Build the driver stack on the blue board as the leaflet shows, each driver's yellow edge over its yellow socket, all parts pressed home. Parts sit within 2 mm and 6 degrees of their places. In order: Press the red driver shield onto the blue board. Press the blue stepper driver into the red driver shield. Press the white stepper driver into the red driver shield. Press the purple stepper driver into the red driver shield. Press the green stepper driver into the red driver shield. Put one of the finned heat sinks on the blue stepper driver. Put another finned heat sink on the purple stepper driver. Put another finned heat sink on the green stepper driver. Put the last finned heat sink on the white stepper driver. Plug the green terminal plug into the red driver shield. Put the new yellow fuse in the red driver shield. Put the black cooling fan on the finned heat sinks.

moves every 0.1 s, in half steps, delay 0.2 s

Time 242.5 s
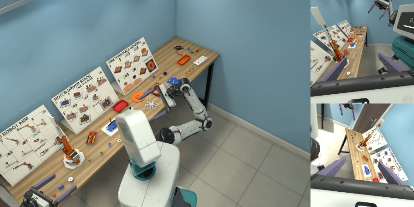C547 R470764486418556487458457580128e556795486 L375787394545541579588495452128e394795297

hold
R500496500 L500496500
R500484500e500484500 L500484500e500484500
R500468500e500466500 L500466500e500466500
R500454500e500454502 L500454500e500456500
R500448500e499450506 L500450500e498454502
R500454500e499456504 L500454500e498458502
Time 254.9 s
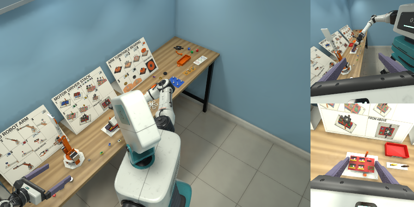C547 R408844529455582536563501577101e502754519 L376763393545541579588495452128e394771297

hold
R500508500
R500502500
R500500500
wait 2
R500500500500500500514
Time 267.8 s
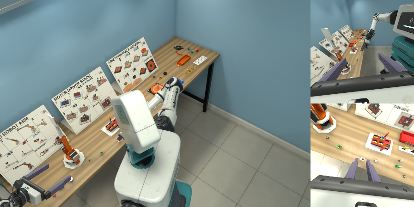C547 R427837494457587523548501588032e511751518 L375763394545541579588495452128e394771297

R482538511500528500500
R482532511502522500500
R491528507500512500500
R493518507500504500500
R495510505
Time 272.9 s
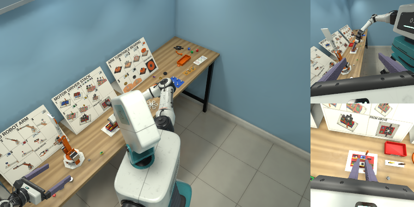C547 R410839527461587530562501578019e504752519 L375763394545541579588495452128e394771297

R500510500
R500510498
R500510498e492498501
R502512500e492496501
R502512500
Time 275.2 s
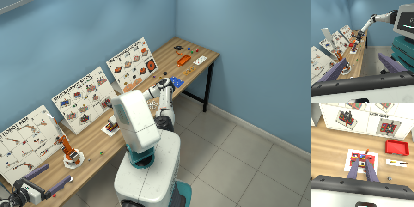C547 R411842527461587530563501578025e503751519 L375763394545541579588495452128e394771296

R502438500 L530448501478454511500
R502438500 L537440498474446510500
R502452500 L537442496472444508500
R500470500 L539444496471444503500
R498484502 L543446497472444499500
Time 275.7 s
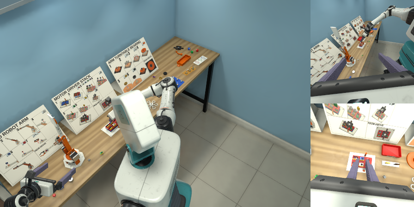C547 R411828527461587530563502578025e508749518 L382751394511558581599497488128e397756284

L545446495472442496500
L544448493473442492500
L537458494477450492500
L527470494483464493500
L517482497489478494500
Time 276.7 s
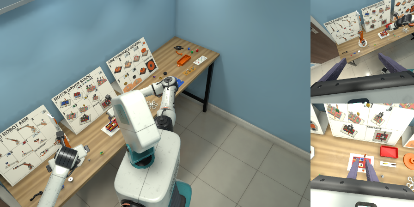C547 R411825527461587530563501578025e508749518 L397733392469582548584499555128e392721303

B500500493
B500500485
R500500500 B500500477
L500498502 B500500470
R502500500 B500500462
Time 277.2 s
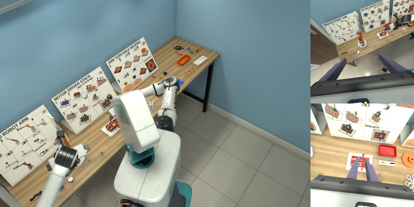C547 R415825529462587531565501576025e514749518 L397733395471582549586499552128e389721307

B500500455
B500500449
L502500502 B500500443
R502500500 B500500437
B500500432
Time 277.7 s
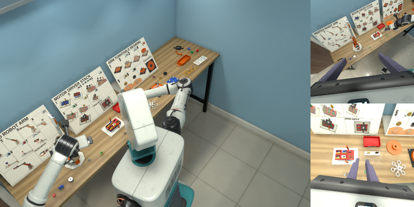C547 R441825540468587537577501564025e538749511 L401733411480582553593499537128e377721326

B500500428
B500500425
B500500422
B500500420
R502500500 B500500418
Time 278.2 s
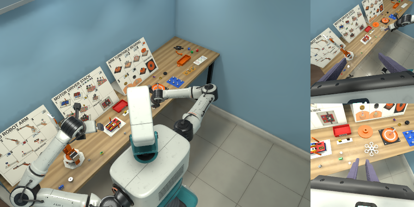C547 R486825547479587544591502541025e573749493 L413733434495582557599499511128e367721360

R502500500500502498500 B500500418
B500500418
R498500500500500500500 B500500419
B500500420
R500500500 B500500423
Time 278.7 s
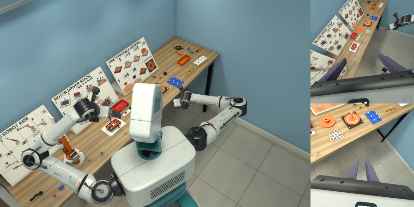C547 R538825541494587549599501510025e604749462 L433733456513582555598499479128e367721399

B500500426
B500500430
B500500434
B500500440
B500500446
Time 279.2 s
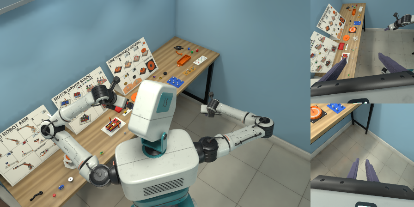C547 R581825521508587548598501482025e622749428 L457733469528582550588499453128e377721433

R498500502 B500500452
B500500458
L498500500 B500500465
B500500472
B500500480
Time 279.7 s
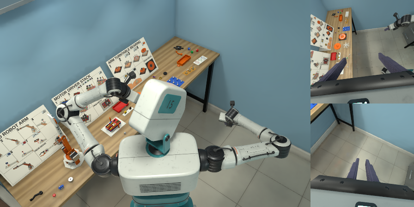C547 R606825502517587546593501464025e628749405 L474733474536582544578499437128e388721452

B500500488
R498500502 L498500500
hold
hold
hold
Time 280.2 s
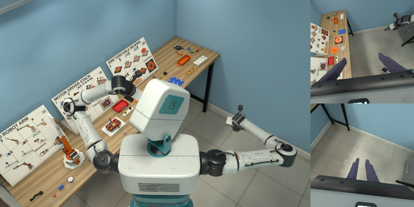C547 R612825496519587545591501459025e629749400 L478733474539582542574499433128e390721456

hold
B503500496
B509500487
B518500474
R502502500 B528499461
B536498450
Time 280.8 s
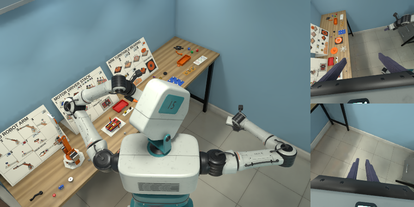C547 R615825495520587545590501457025e630749398 L481733477540582541572499431128e393721464

R502502500 L504502503 B542498440
B547497433
R502502498 L502500500 B551497428
B552496426
B552496426
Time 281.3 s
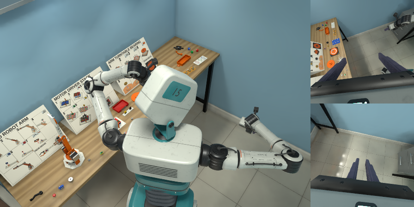C547 R640825487530587539579501438025e634749388 L505733499548582531556499417128e419721507

B551496428
B547497432
B542498439
B536498449
R498498500 B529499459
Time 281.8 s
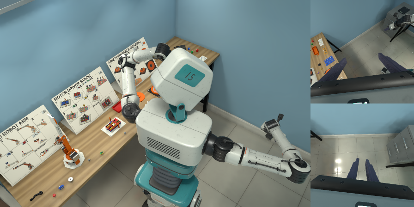C547 R670825468539587529558501418025e635749377 L545733519555582516529499404128e460721548

B520499471
R498498502 B511500484
R498498502 L494498499
R500498502
L498500500
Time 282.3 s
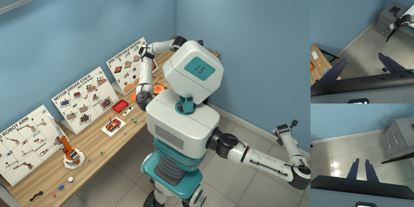C547 R679825461542587525550501413025e635749373 L559733523556582511520499402128e477721560

hold
hold
hold
hold
B502500503
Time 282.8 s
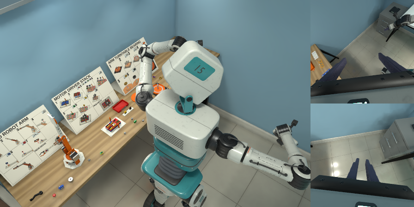C547 R679825461542587525550501413025e635749373 L558733523556582511520499402128e476721560

B510500511
B523500524
R501502504 B536501538
R501504506 B546502550
L499502504 B554503559
R500500502 B559504565
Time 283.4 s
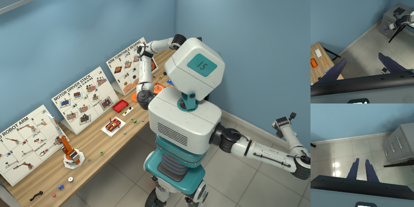C547 R683825485540587529557501418025e650749399 L557733535555582516529499404128e472721567

B562504569
R499500504 B563504569
L498500502 B561504567
R500498500 B556504562
B549503554
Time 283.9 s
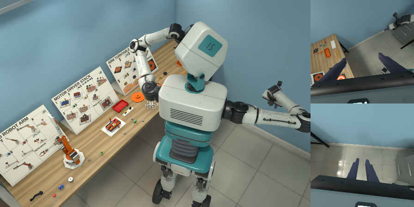C547 R683825555531587538576501435025e673749465 L549733572549582529552499415128e458721581

B540501543
R501498496 L501498496 B528501531
B516500518
R501498494 L501498494
hold
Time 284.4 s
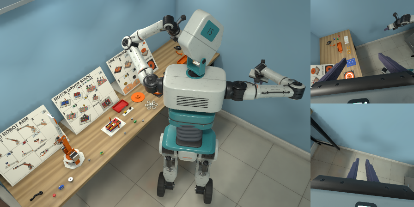C547 R673825601524587542586501448025e679749504 L538733595544582537566499424128e448721587

R503500496
hold
hold
hold
hold
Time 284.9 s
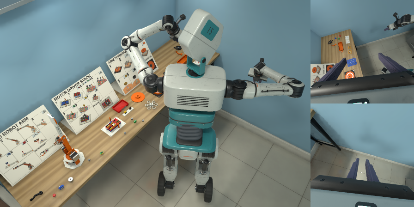C547 R673825601524587543586501449025e679749503 L538733595543582537566499425128e448721587

L492512509500492500460
L484530524500482500460
L467556543498466502460
L450580557498450502500
L443594566498442502460
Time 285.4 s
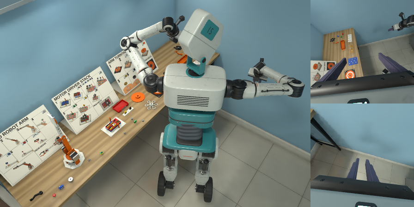C547 R673825601524587543586501449025e679749503 L534740600537583542576499435113e446724587

L444598568498440502460
L444600568498440502460e483518493
L445600564498442502476e487516496
L443598562498442502500e497530506
L443602562498442500500e506542511
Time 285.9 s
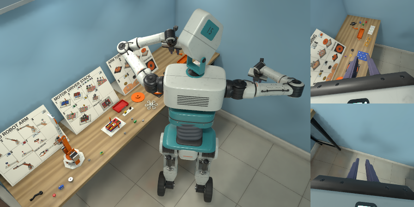C547 R673825601524587543586501449025e679749503 L519767619509584553599499485028e440731585

L446604560498442500500e510542512
L448604558498444500500
L450604557498444500500
L451604555498444500500
L451606551498446500500
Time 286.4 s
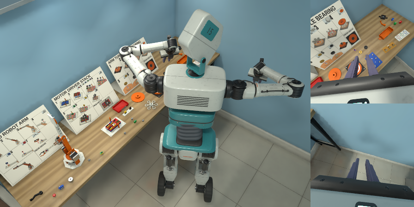C547 R673825601524587543586501449025e679749503 L504795635481586548592499539028e442743589

L452606549500448500500
L454606545500454498500
L459600540500460498500
L466580533500474498500
L475560526500486498500
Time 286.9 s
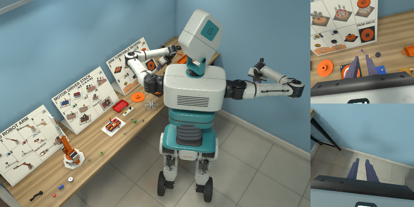C547 R673825601524587543586501449025e679749503 L489826649461587531563500578028e449757592

L481540517e502510498
L488526512
L492516509
L497510506
L500504502
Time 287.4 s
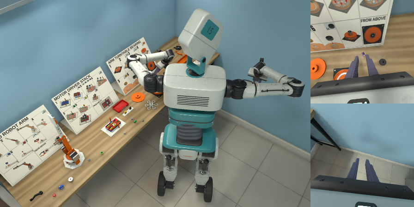C547 R673825601524587543586501449025e679749503 L485835653461587530560499580028e450761591

hold
L500500500
hold
L500496500500498500500
L503484505500490500500
L505474509500480500500
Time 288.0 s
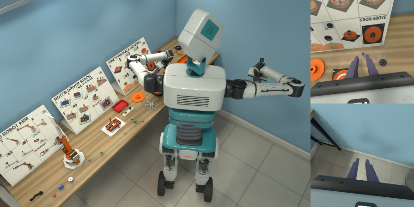C547 R673825601524587543586501449025e679749503 L485835653461587530560499580028e450761591

L506484511500468500500
L508502511500464500500
L507512509500472500500
L503514507500484500500
L497514504
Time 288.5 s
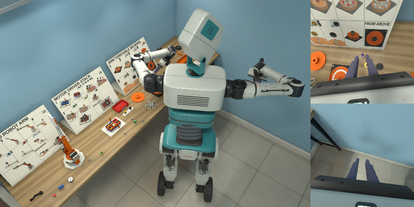C547 R673825601524587542586501449025e679749503 L487833656455587520539499592028e460762595

L496510501
L498504502500500500500
hold
hold
L500500500
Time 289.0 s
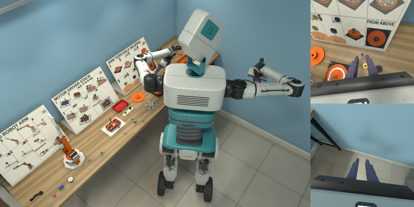C547 R673825601524587543586501449025e679749503 L486835656454587517535500594028e462763595

L498502500
L493510503
L489520504
L483532505
L477540506
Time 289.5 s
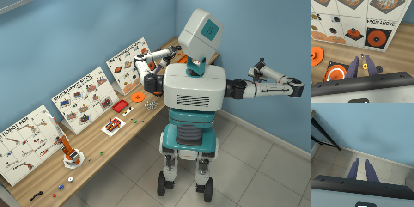C547 R673825601524587543586501449025e679749503 L485837657454587518535500594028e461763595

L476538508
L480532509
L487524504
L491518503
L495512503
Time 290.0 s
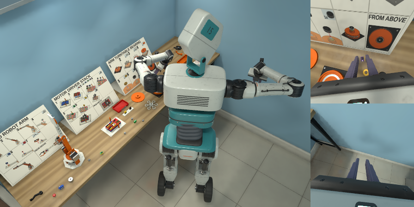C547 R673825601524587543586501449025e679749503 L480846659454587517535500594028e461767594

L498508502
hold
hold
L500500500500500500480
hold
hold
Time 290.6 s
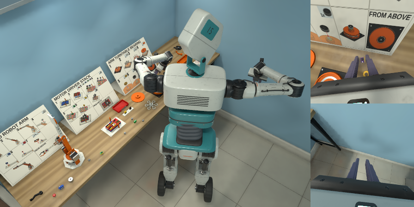C547 R673825601524587543586501449025e679749503 L479848659454587517535500594028e461768594

hold
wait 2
L500498500
L500492500
L498482502
L498470502
